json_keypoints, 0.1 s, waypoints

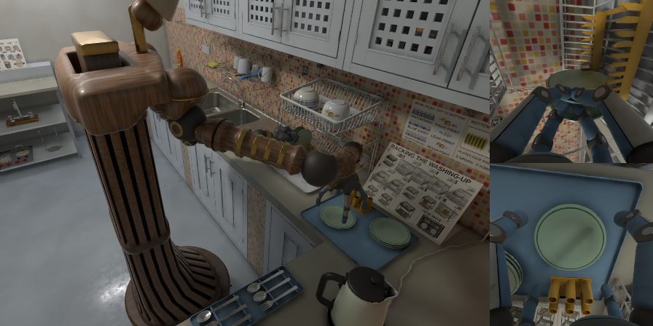R 688 -456 84, 0 -1 -100, 62 78 -1, 180, tips 0 -100 179, 99 0 179, 0 99 179, -100 0 179. L 835 52 160, 95 5 -31, -19 -71 -68, 6, tips 0 10 178, 11 1 179, 0 -15 177, -12 -2 179. Base. Camera -224 -1110 980, 44 72 -54, 85 -52 0
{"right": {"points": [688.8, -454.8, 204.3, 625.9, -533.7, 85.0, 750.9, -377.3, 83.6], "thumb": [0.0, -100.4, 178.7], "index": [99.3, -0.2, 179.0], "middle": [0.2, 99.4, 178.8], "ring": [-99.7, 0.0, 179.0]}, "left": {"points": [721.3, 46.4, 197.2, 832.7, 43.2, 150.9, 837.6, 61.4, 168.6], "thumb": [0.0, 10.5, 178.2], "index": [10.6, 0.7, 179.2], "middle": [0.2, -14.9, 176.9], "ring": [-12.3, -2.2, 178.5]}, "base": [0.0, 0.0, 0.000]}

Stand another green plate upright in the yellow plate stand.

{"right": {"points": [683.2, -460.7, 154.2, 621.1, -539.0, 34.0, 744.5, -381.2, 34.4], "thumb": [0.0, -100.3, 178.8], "index": [99.4, -0.2, 178.9], "middle": [0.1, 99.9, 178.7], "ring": [-100.8, 0.3, 179.3]}, "left": {"points": [721.9, 47.2, 197.3, 833.9, 45.9, 153.3, 837.7, 60.1, 166.9], "thumb": [2.0, -6.2, 167.2], "index": [-9.9, 1.6, 165.5], "middle": [5.9, -5.5, 171.4], "ring": [6.3, 8.0, 167.0]}, "base": [0.1, -0.1, 0.000]}
